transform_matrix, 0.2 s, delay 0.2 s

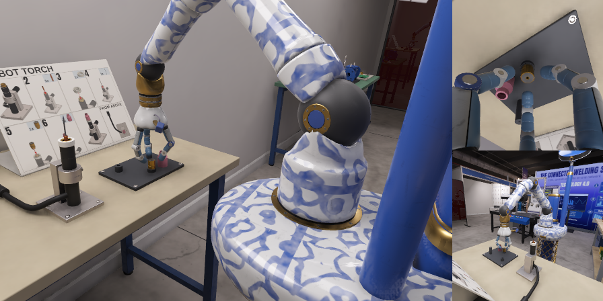R 550 -138 60, 1 0 -100, 92 40 0, 40, tips 0 -28 146, 24 14 146, -24 14 146. Camera -16 543 450, 40 -83 -38, -88 -46 7
matrix: -0.401 0.916 0.006 0.550 0.916 0.401 -0.003 -0.138 -0.005 0.004 -1.000 0.060; gripper: 0.040; thumb: 0.000 -0.028 0.146; index: 0.024 0.014 0.146; middle: -0.024 0.014 0.146

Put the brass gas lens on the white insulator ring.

matrix: -0.401 0.916 0.008 0.550 0.916 0.401 -0.003 -0.138 -0.006 0.006 -1.000 0.044; gripper: 0.026; thumb: 0.000 -0.025 0.146; index: 0.022 0.012 0.146; middle: -0.022 0.013 0.146
